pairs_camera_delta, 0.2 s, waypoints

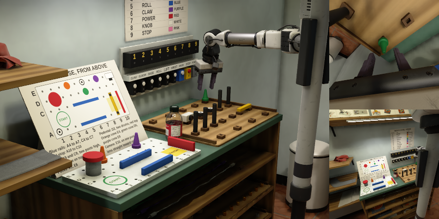R 178 -100 2171, -10 88 47, -91 11 -39, 48. Base. Camera 568, 1 -96 -27

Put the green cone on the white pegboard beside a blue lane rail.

position x=-1 y=+29 z=+8
